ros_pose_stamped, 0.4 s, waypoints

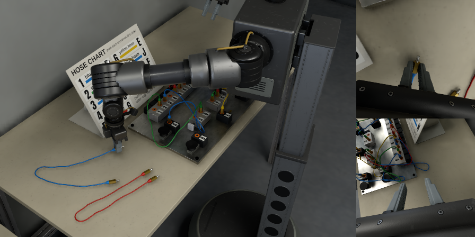R 384 -440 244, 20 54 -82, 94 -35 0, 40. L 502 268 29, 0 0 -100, -75 66 0, 13. Base. Camera -114 1291 1232, 26 -70 -67, -93 -36 1
right_pose: {position: {x: 0.3840, y: -0.4400, z: 0.2442}, orientation: {x: -0.783, y: -0.545, z: -0.246, w: 0.174}}
right_gripper: {position: 0.0404}
left_pose: {position: {x: 0.5018, y: 0.2685, z: 0.0289}, orientation: {x: -0.409, y: 0.912, z: 0.001, w: 0.000}}
left_gripper: {position: 0.0134}
base: {forward: 0.0000, left: 0.0000, turn_left: 0.000}

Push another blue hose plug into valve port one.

right_pose: {position: {x: 0.3837, y: -0.4404, z: 0.2442}, orientation: {x: -0.783, y: -0.545, z: -0.246, w: 0.174}}
left_pose: {position: {x: 0.4445, y: 0.2251, z: 0.0263}, orientation: {x: -0.572, y: 0.820, z: 0.000, w: 0.001}}
left_gripper: {position: 0.0001}
